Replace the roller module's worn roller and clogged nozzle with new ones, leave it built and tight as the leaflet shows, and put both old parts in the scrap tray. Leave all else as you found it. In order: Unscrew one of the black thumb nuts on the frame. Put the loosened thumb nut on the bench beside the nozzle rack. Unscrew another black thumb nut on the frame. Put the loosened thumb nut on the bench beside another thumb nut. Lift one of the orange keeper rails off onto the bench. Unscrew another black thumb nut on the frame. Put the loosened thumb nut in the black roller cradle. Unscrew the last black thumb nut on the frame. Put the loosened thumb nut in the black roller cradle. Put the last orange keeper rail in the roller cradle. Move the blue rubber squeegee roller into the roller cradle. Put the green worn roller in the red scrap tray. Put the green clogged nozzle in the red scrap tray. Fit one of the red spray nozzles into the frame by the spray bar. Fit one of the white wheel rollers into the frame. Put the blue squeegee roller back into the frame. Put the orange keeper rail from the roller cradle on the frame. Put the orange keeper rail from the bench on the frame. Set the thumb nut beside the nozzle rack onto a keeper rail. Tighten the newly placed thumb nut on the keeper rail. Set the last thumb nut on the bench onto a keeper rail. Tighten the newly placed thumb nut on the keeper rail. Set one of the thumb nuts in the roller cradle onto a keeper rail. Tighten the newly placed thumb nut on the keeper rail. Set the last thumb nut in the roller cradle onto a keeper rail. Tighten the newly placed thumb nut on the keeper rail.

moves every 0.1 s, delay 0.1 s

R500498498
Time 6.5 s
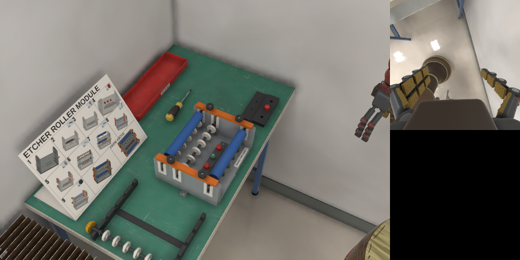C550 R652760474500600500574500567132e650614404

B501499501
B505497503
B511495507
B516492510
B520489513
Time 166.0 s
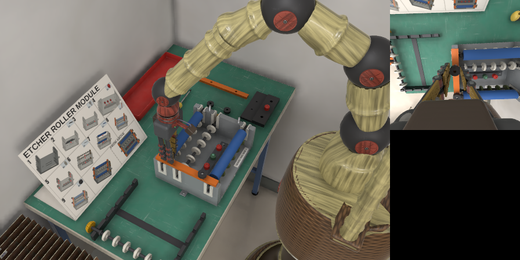C550 R482766452499600500550500587027e552620435

R478503475500516500500
R478502475500516501500
R479501475500516501500
R480502476499517501500
R483511481499517501500
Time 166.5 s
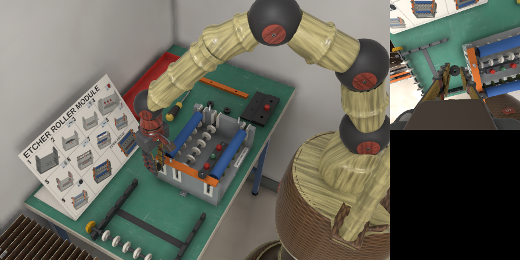C550 R470767439500600501572499569027e544624430

R485519485500516501500
R486523487500516501500
R487523487500517501500
R488523487499517501500
R489523487500516501500
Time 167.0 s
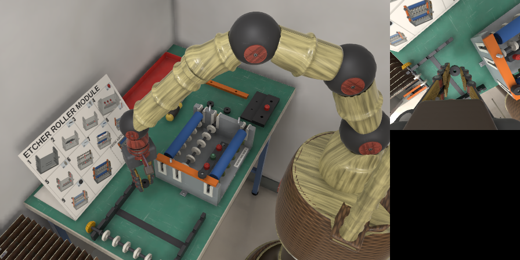C550 R461778430501600501590499543027e534633426

R494523493500516501500
R499524498500516501500
R502525501499516501500
R503525501500516501500
R503525501500516501500
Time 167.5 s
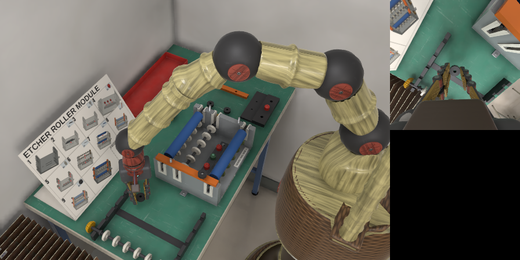C550 R458791427501600501599499516027e527644424

R502523500500515501500
R501516500500509500500
R501509500
R502506500
R502506500500500501500
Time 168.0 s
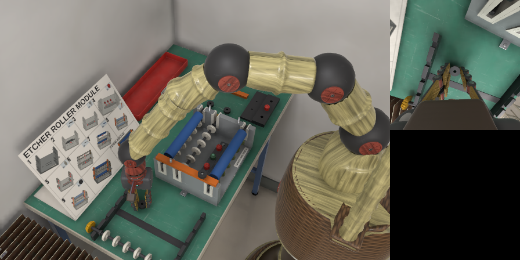C550 R458803427501600501600499493027e523651424

hold
hold
R501501501500500500517
R501500501
hold
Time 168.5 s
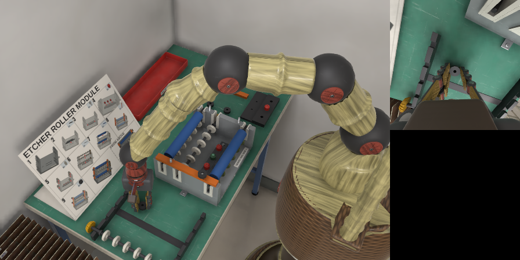C550 R458805427500600501600500493027e522653424

hold
hold
hold
hold
hold
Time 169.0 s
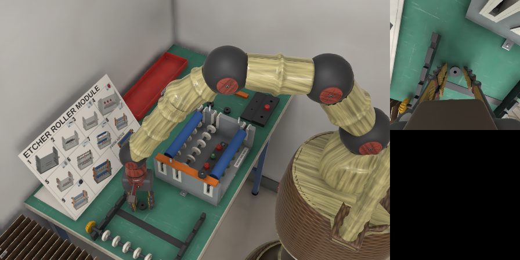C550 R458805427500600501600500493044e522653424

R501498500
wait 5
R502498500
hold
hold
hold
R501486500500505500500
R501474500500510500500
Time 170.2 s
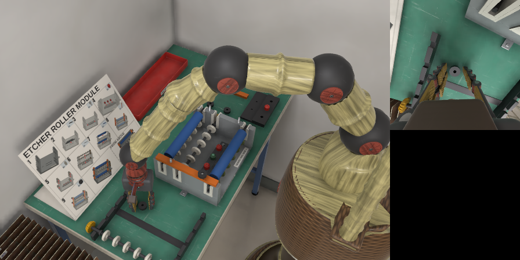C550 R458805427500600501600500493044e522653424

R501467500500511500500
R504469500500512500500
R510470502500514500500
R519471504500516500500
R523470504500517500500
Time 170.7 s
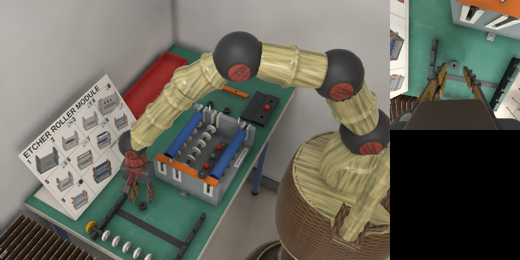C550 R459792427500600501597500474044e529642424

R523469504500517499500
R523469505500517499500
R523470505500517499500
R523470505499517499500
R524471505499517499500
